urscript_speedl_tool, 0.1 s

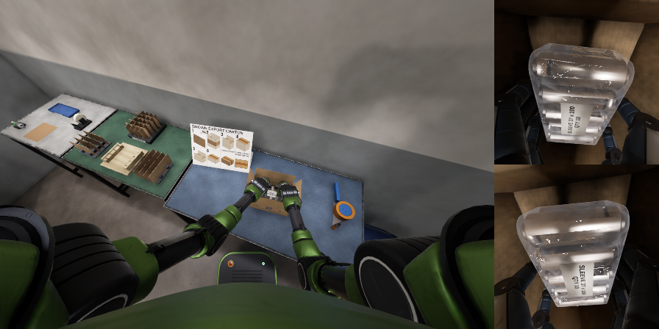R 177 967 388, -18 98 4, -25 0 -97, 96, tips 0 -56 145, 12 57 146, -12 57 147. L 116 967 402, 18 98 -6, 25 1 97, 96, tips 0 59 146, 12 -55 147, -12 -55 147. Base. Head 0 57. Camera 1029, 0 84 54, 100 0 0

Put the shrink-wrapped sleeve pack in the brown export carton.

speedl(in_tool([-0.001, 0.003, -0.002, 0.00, 0.00, 0.00]), a=5) # right
rq_move(57) # right
set_thumb([0.000, -0.011, 0.000]) # right
set_index([0.000, 0.013, -0.010]) # right
set_middle([0.000, 0.012, -0.010]) # right
speedl(in_tool([0.000, -0.001, -0.004, 0.00, 0.00, 0.00]), a=5) # left
rq_move(59) # left
set_thumb([0.000, 0.022, -0.001]) # left
set_index([0.000, -0.012, -0.010]) # left
set_middle([0.000, -0.012, -0.011]) # left
set_base([0.000, 0.000, 0.00])
set_head([0.00, 0.00])
